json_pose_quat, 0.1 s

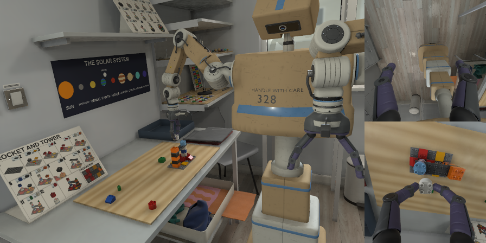R -52 -567 157, 0 -1 -100, 99 13 0, 27, tips 0 -21 146, 0 22 146. L 390 121 280, 0 0 -100, 0 -100 0, 126, tips 0 75 146, 0 -74 147. Base. Camera 1032 101 591, -84 -48 -27, -47 88 -10
{"right": {"position": [-0.052, -0.567, 0.157], "rotation": [0.004, 0.658, 0.753, -0.006], "gripper": 0.027, "thumb": [0.000, -0.021, 0.146], "index": [0.000, 0.022, 0.146]}, "left": {"position": [0.390, 0.121, 0.280], "rotation": [0.001, -1.000, 0.000, 0.001], "gripper": 0.126, "thumb": [0.000, 0.075, 0.146], "index": [0.000, -0.074, 0.147]}, "base": [0.000, 0.000, 0.000]}

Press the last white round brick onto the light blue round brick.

{"right": {"position": [-0.069, -0.540, 0.161], "rotation": [0.001, 0.694, 0.720, -0.003], "gripper": 0.012, "thumb": [0.000, -0.012, 0.143], "index": [0.000, 0.008, 0.142]}}
